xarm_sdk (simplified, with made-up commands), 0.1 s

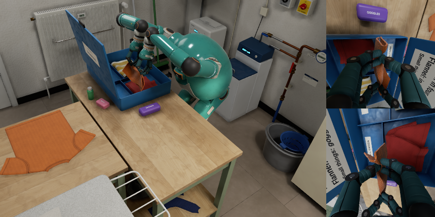R 468 -51 1006, 28 0 -96, -96 1 -28, 0, tips 0 -7 143, 12 7 144, -12 6 144. L 469 61 1008, 28 0 -96, 96 0 28, 0, tips 0 4 142, 12 -5 144, -12 -6 144. Base. Camera 1171 1281 1925, -44 -63 -64, -84 55 4
right.set_servo_cartesian([468.5, -51.1, 1005.7, -163.9, -0.1, -90.3])
right.set_gripper_position(0)
right.move_thumb(0.0, -7.3, 142.8)
right.move_index(11.5, 6.9, 144.2)
right.move_middle(-11.5, 6.5, 144.1)
left.set_servo_cartesian([468.6, 61.4, 1008.3, 164.0, 0.0, 89.9])
left.set_gripper_position(0)
left.move_thumb(0.0, 3.8, 141.8)
left.move_index(11.5, -5.2, 144.2)
left.move_middle(-11.5, -5.6, 144.5)
base.move(0.0, 0.0, 0.0)

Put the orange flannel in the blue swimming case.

right.set_servo_cartesian([468.1, -51.8, 1005.8, -163.8, 0.0, -90.3])
right.set_gripper_position(4)
right.move_thumb(0.0, 16.8, 127.1)
right.move_index(11.5, -12.8, 133.6)
right.move_middle(-11.5, -12.4, 134.3)
left.set_servo_cartesian([468.1, 60.7, 1008.7, 163.9, 0.0, 89.9])
left.move_thumb(0.0, -18.6, 127.1)
left.move_index(11.5, 13.7, 134.1)
left.move_middle(-11.5, 13.9, 134.3)
base.move(-5.1, -34.6, 0.1)
